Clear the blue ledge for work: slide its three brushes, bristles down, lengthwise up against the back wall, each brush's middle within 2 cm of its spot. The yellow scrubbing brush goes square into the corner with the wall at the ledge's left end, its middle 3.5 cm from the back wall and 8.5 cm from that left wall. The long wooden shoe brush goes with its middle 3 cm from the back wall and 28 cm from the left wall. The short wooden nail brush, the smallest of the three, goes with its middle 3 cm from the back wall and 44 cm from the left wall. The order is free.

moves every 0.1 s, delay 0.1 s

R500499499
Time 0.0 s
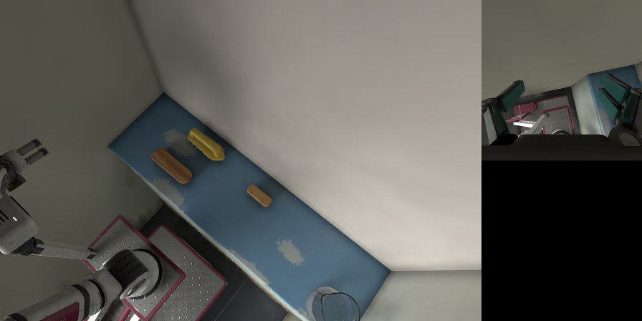C571 R362696316466583544579499562120e373683211

R506499505
R515501513500500499494
R525504522500499498500
R533506528501499498496
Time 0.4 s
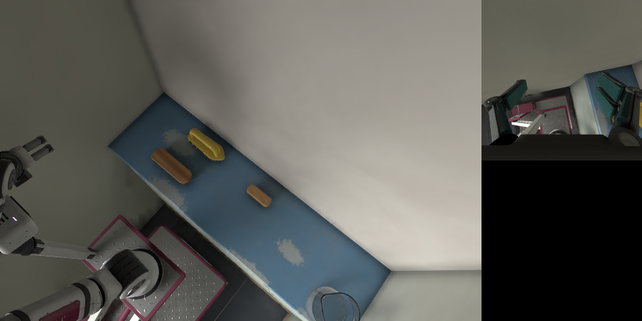C571 R366697320467583544578499562114e374682213

R539509530501499497500
R543511529501499496495
R544514526501499495500
R545516522501499495495
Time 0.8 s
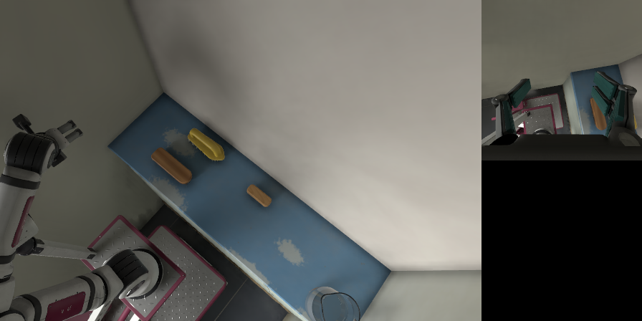C571 R383701333470585544577494564105e381675223

R545519518502499494500
R546522515502499493494
R546524512502499493500
R547525509501499493495
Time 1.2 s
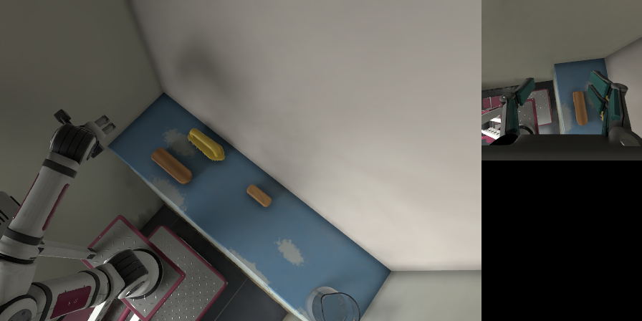C571 R403711341476586545574487565094e388671231

R548526506501499492500
R547527505502498492495
R546527505502498492500
R547528505501499492494
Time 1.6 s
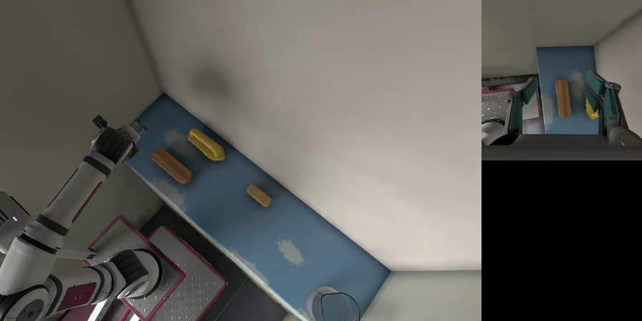C571 R423723344484587546571478567083e394668237

R546527505501499492500
R545526505502498492495
R545525506502498493500
R546526506502499493495
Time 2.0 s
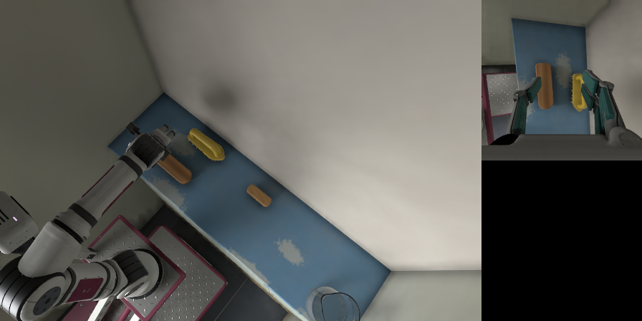C571 R443735347492588547566469569072e402666243

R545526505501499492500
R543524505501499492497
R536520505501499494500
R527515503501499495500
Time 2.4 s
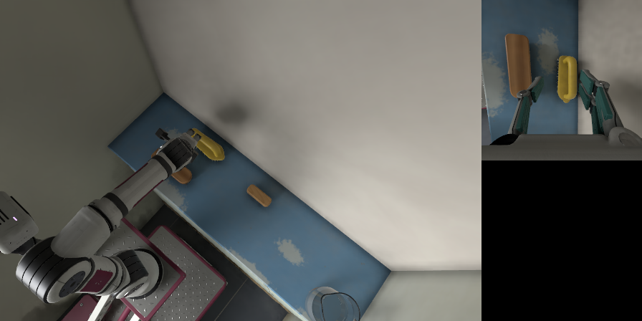C571 R462747349499588548560462570064e413665252

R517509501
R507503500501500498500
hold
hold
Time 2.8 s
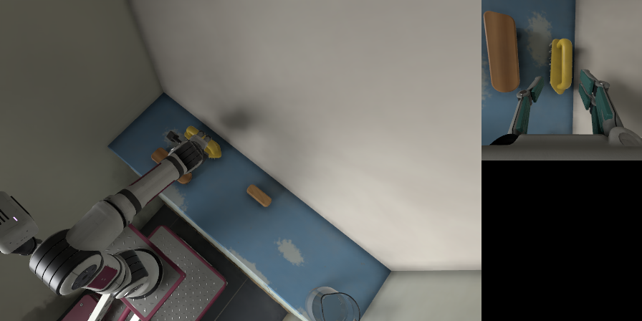C571 R469751350502587549558459570064e418665255

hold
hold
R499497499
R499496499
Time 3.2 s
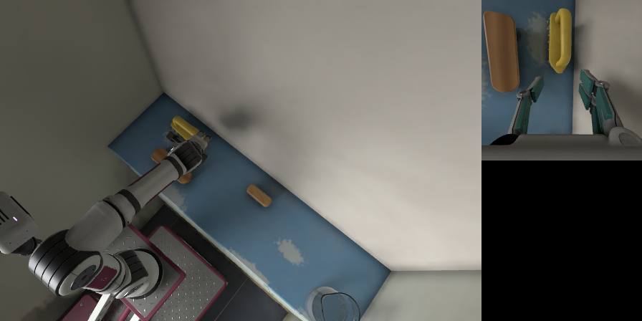C571 R468751350503587549558459570064e418665255

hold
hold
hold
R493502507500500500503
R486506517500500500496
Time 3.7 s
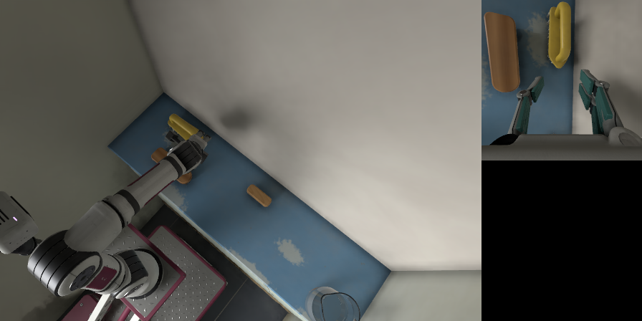C571 R468750350503587549558459570064e417665255

R480510527
R475512533500499500496
R474513535
R475514534501500500500
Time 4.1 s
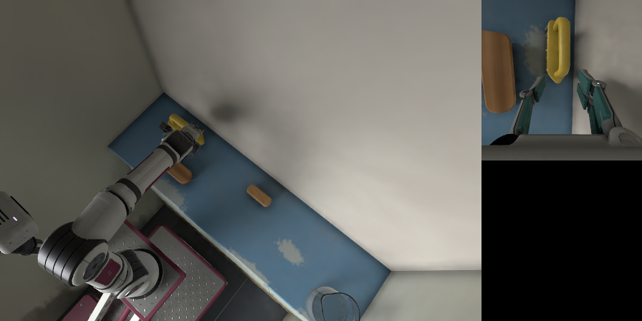C571 R460755361502587549558459571057e422666260

R481517528
R490518521
R497516514
R499513508
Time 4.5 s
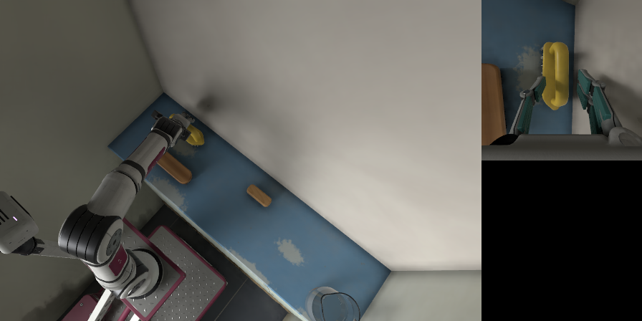C571 R452763374502587549558459570057e428668269

R500506503
R500501500
hold
hold
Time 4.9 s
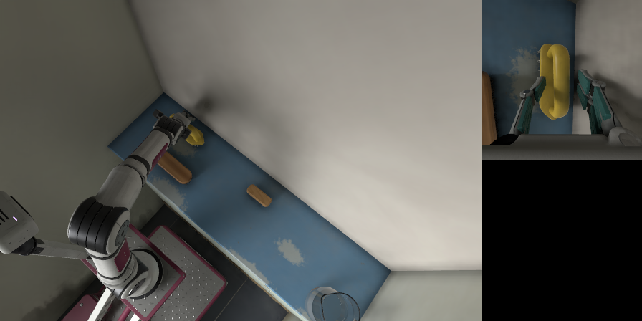C571 R452767376502587549558459570057e430669273

hold
hold
R501498498
hold
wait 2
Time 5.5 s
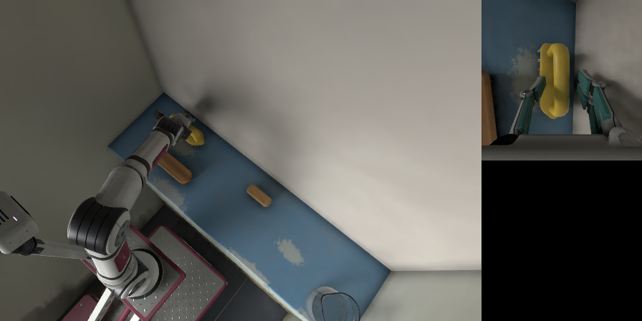C571 R453767376502587549558459570057e430669273

R500498499500500500460
R500498499500500500460
R500498500500500500460
R500498500500500499470
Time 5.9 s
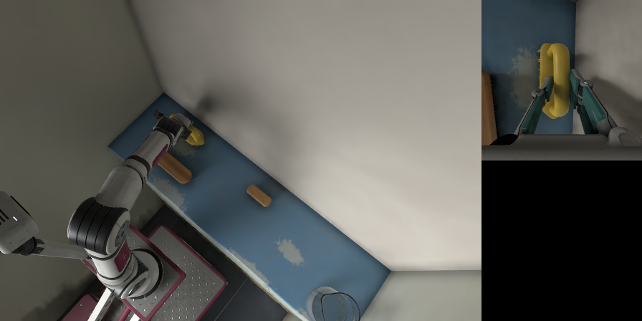C571 R453767376502587549558459570026e430669273

hold
hold
R497500503
R492501511500500500500
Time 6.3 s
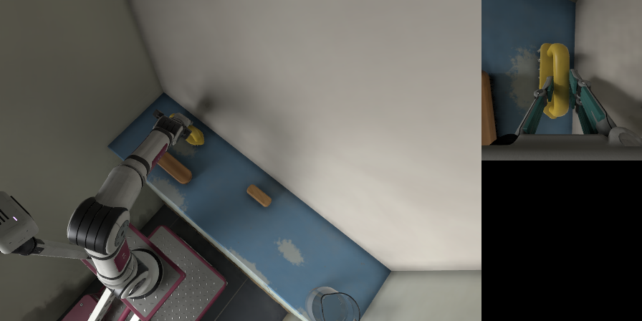C571 R452767376503587549558458570025e430669273

R486501521
R480501529
R477501533
R477501533
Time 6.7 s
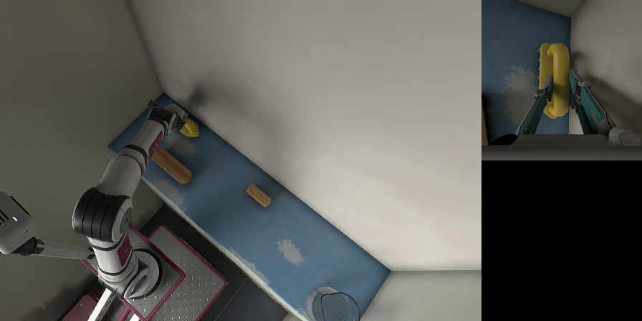C571 R446767386503587549558458570025e431671279

R481501528
R485502521
R488502516
R492502512
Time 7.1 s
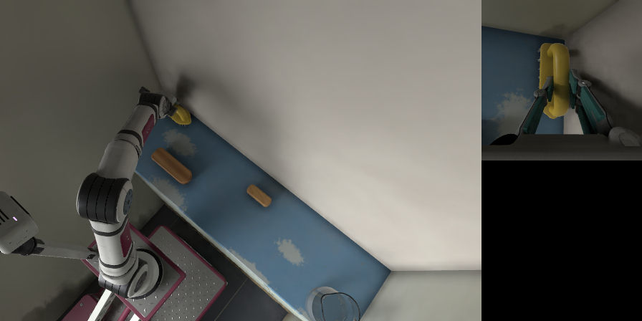C571 R439767398503587550558458570025e429674288

R495502507
R497502503
hold
hold
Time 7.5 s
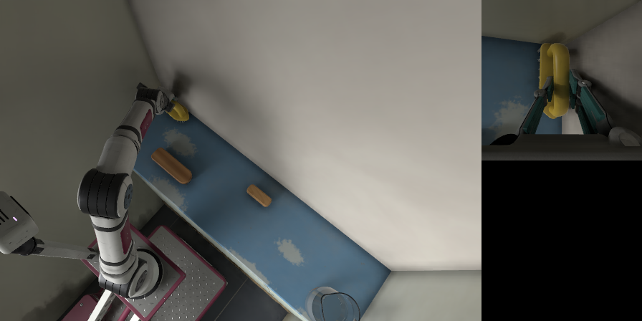C571 R437767401503587550558458570025e429676291

hold
R500502499500500500514
R500502499500500500510
R500501499
hold
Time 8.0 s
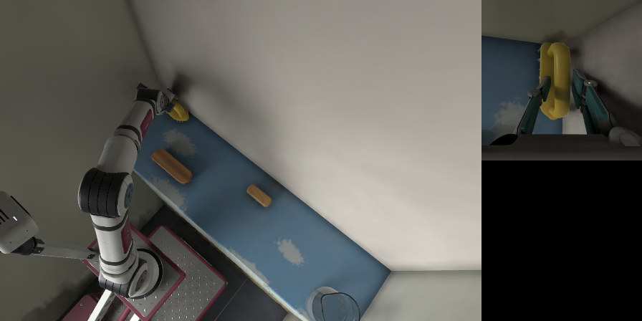C571 R437768401503587549558458570036e429676292

R499492495
R498482489
R498476481500498499504
R498476474499494497500
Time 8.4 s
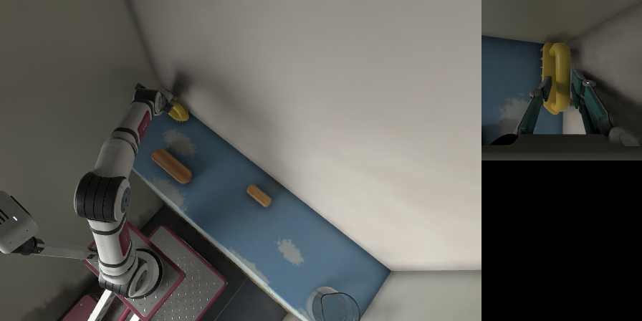C571 R437763398503587550557458570035e428674289

R498483471497489494508
R499492471496485492500
R498500472496483491503
R498502473496483491500
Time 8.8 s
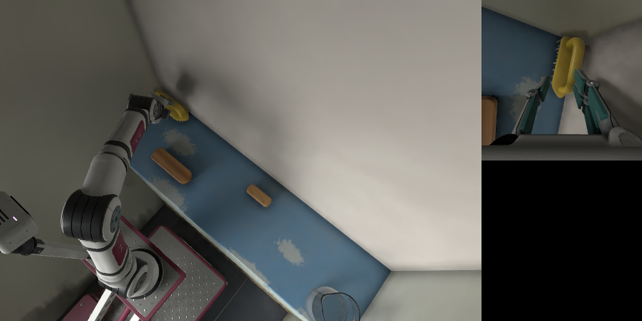C571 R436758386503588547540456581046e425670278

R498502473496483491504
R499502473496484491500
R499502473496484491503
R499501473496483491500
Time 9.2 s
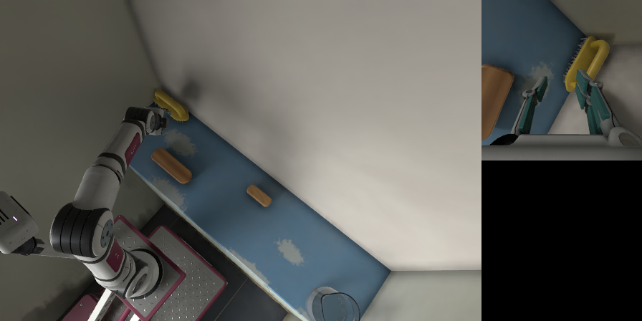C571 R435760374504590543512457590054e423668270

R499501472495483491504
R498502473495483491500
R498502473496483491504
R498502473496483491500
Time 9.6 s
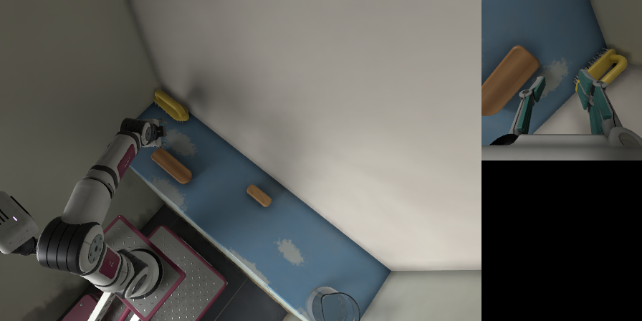C571 R434762363506592538483463591061e419666263

R498502473496484491503
R499502473496484491500
R499502473496483491504
R499502473496483491500
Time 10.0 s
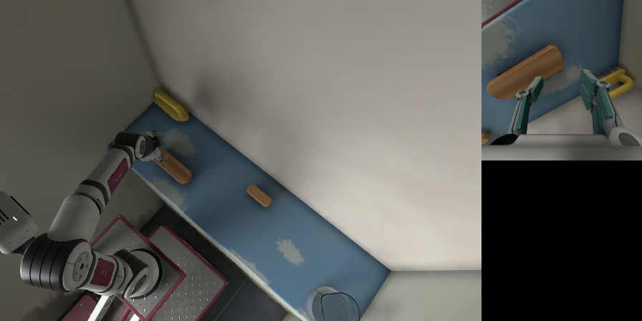C571 R434763351510593535456472585068e414665255

R499502474496484491504
R499501474496484491500
R498501474495484491503
R498502473495483491500e486502480
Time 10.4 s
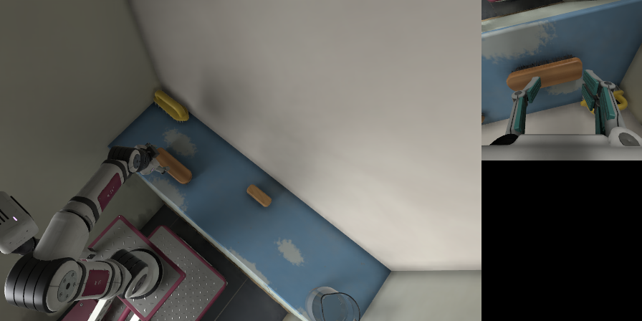C571 R433765340514594532433485573076e409665246

R498503474496484491503
R499501476497485492500
R499500482497489494500
hold
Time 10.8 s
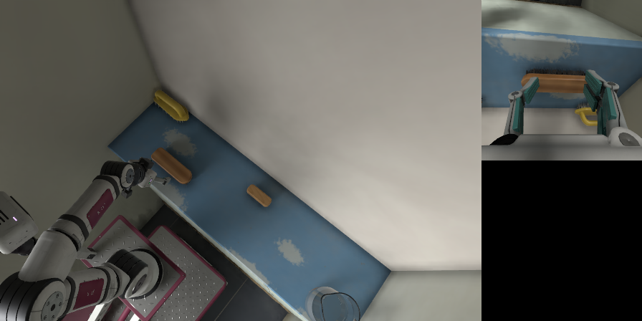C571 R432766330518593531417498555080e403667237

R500499498
hold
hold
R500511500
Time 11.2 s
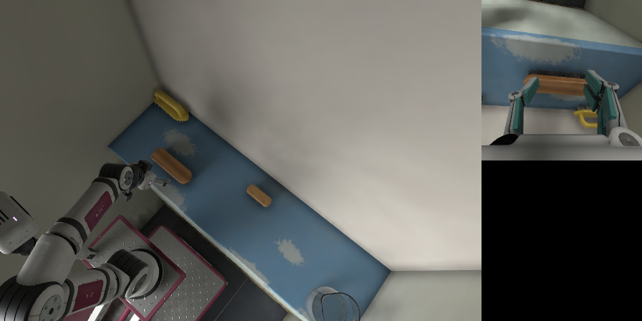C571 R432766329519593530416500554080e402667235

R501523502
R502528503
R503526505
R509517509
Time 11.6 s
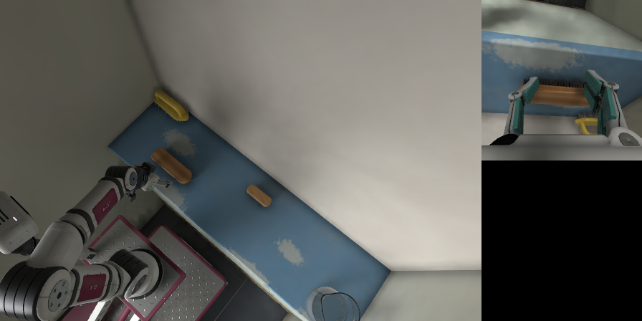C571 R433776330519593530416500554080e405666242

R514505514501499499500
R520499518502500499500
R524498521503500499500
R529498524503500498500
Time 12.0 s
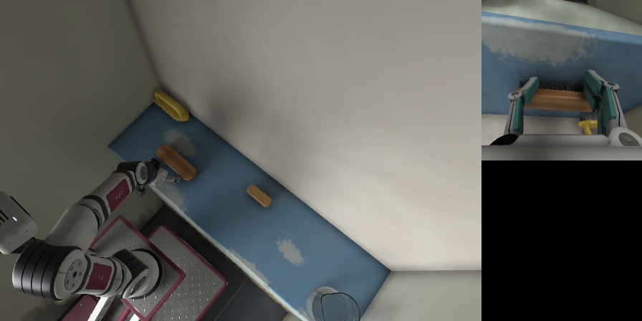C571 R440779337520593532416499554080e411665251

R531499525503500497500
R531499526504501498500
R531498526504500498500
R531497526504500498500
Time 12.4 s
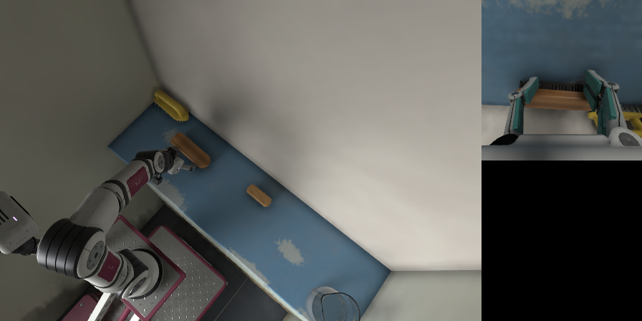C571 R453780348522591536416499554080e420666261

R530498525503500497500
R525498521503500498500
R520498517503500498500
R516498512
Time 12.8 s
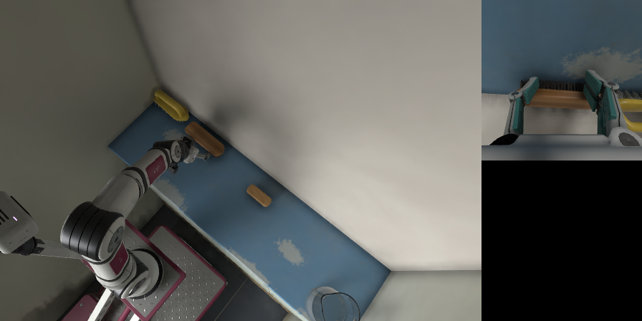C571 R465780358524589539416499554080e428668270

R511498509502501499500
R506498504
hold
hold
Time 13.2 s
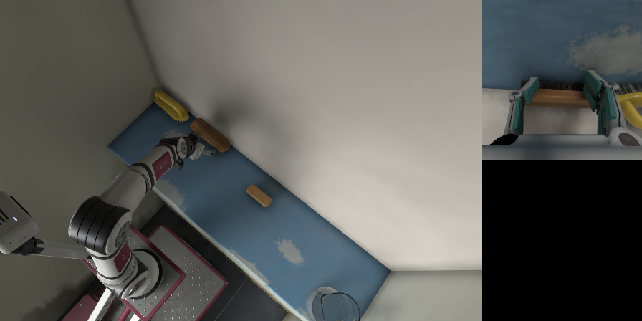C571 R469780361526588541416499554080e431669273

R500498501
R499497500500500500500
R494492494
R490485487500500500504
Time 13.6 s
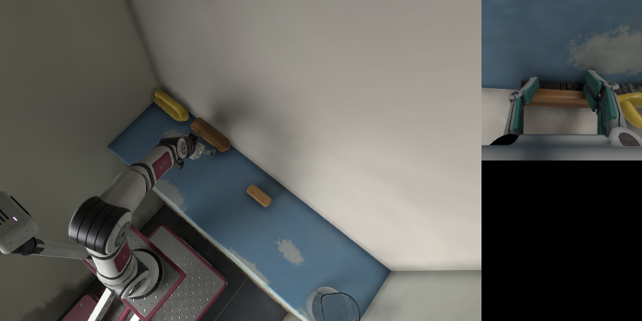C571 R469779361526588541416500554080e431669273

R490474481
R497467477500501500507
R512475473500502500500
R527488469500502500506
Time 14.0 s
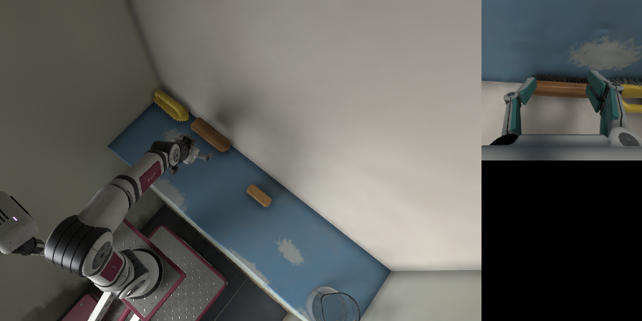C571 R467769353526587541416500555088e423666262

R536497467500502500500
R539499466500503500506
R538499466
R538499465499502500506
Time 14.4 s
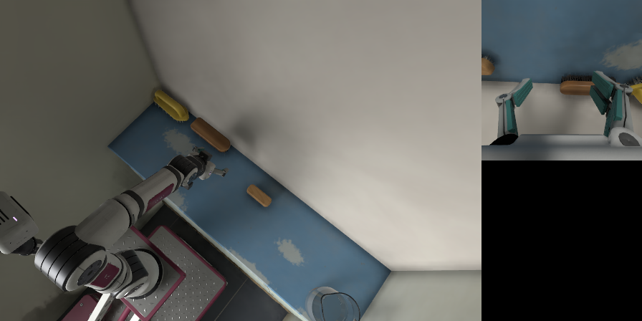C571 R482768339528587540418499558100e420666257

R538499465499503500500
R539499466499503500506
R538499467500503500500
R538499466500503500505
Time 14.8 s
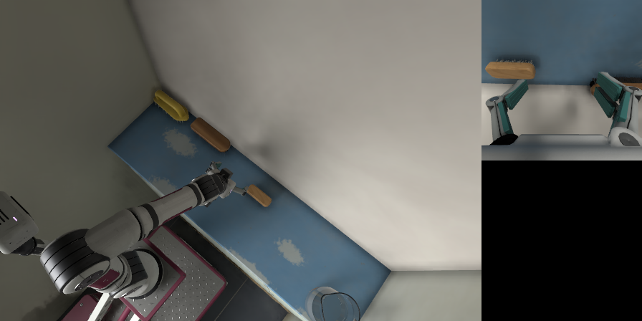C571 R498768324528588538420499561112e422666256

R537499467
R533500469499502500503
R527499476
R519499483500502499500
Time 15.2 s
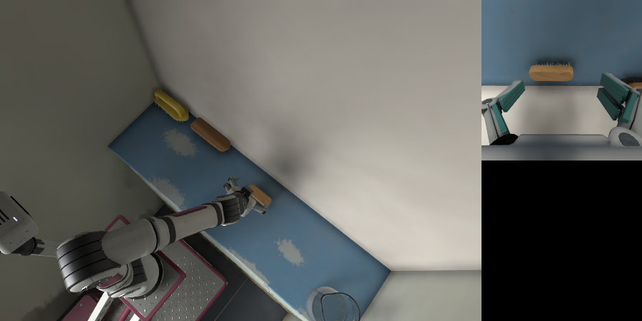C571 R513768311529588537422499563120e428666256

R510498491
hold
hold
hold
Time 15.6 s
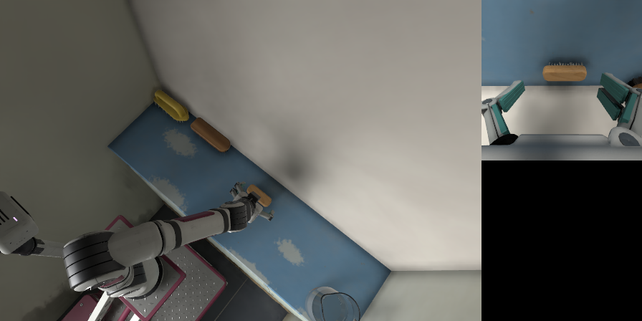C571 R517768308530588537423499564120e431667256

hold
hold
R499499500
hold
R499499500
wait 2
R499507504
